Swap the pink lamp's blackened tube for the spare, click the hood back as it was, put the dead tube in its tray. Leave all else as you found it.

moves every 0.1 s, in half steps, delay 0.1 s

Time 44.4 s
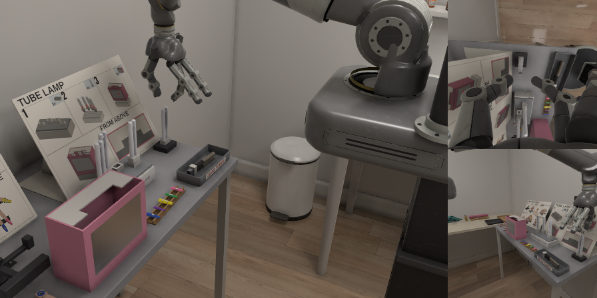C529 R462645596500600500590500457032t500470675i530624657m500526677r470624657e497533514

R497524501t500506499i500497503m500492498r500497503
R498534499t500501501i500501499m500501501r500501499
R498540499t500503499i500500499m500495499r500500499
R498542499t500508498i500498502m500488497r500498502
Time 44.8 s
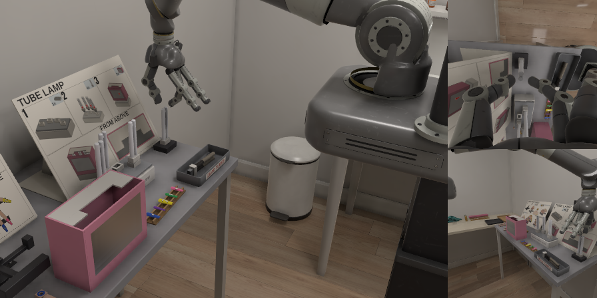C529 R462652596500600500590499457025t500473675i530622659m500522677r470622659e496538515

R500542500502502501500t500500501i500504497m500503501r500504497
R502540501i500505496r500505496
R503538499
R502538501i500501499
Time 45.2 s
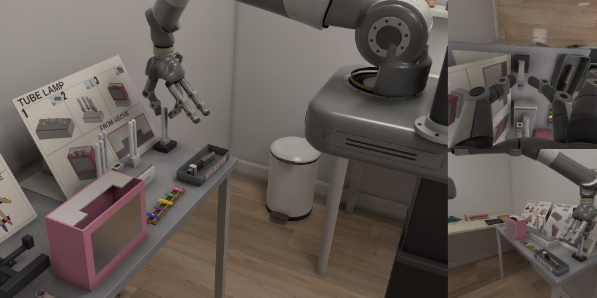C529 R462661596500600500590500456026t500474676i530624657m500523678r470624657e496543517

R502538501
R500534500t500499500
R501528498
R501520498
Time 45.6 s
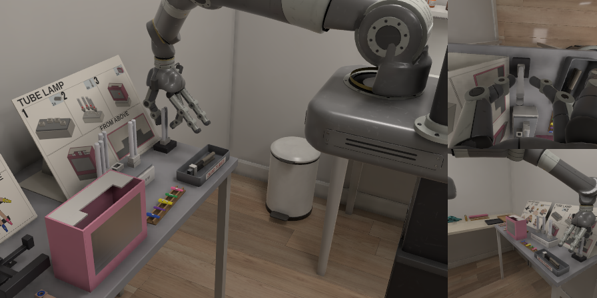C529 R462669596500600500590500457028t500474676i530625657m500524678r470625657e496549518

R501512498
R500506500
hold
hold
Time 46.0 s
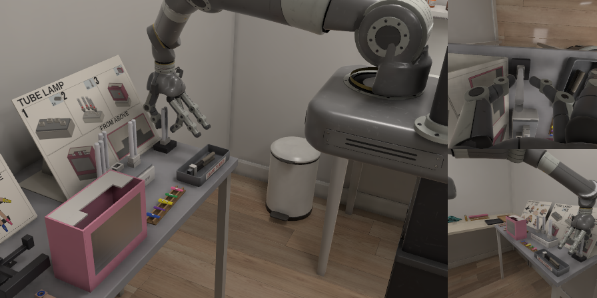C529 R462671596500600500590500456028t500473676i530625657m500524678r470625657e496550518

hold
R497500501t500505500m500496500
R495500501
Rt500505500m500496500
Rt500505500m500496500
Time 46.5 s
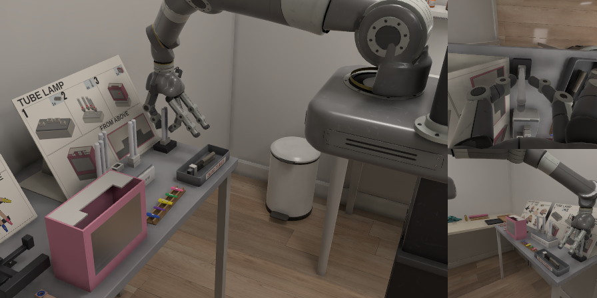C529 R461671596500600500590500456020t500478676i530625657m500521678r470625657e496550519

Rt500505500m500496500
Rt500505500m500496500
Rt500505500m500496500
Rt500505500m500496500
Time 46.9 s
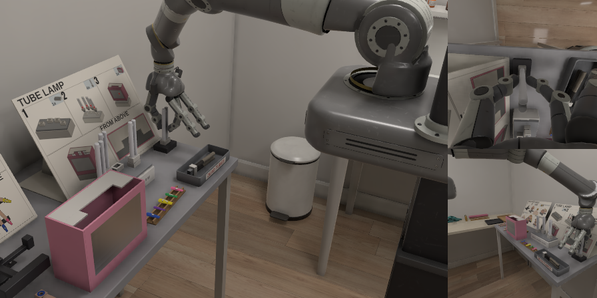C529 R462671596500600500590500456010t500483676i530625657m500516678r470625657e496550519

Rt500505500m500496500
Rt500503499m500497499r500499500
Rt500506497i500496504m500489496r500495504
Rt500510495i500493506m500483492r500493506
